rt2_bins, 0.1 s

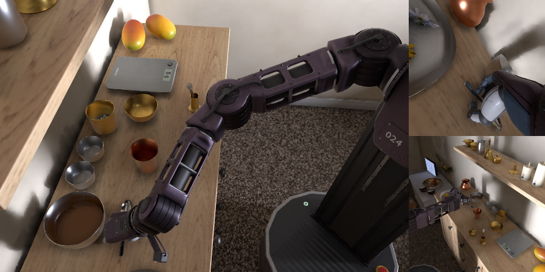R 648 -300 801, -12 -19 -97, 84 -54 0, 9, tips 14 24 91, 15 54 92, 6 36 62, -9 34 55, -18 32 50. Camera 692 42 1553, -40 -48 -78, -77 64 0

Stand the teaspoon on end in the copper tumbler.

0 128 128 128 128 128 128 235 128 126 129 128 130 129 128 128 129 128 128 128 128 128 128
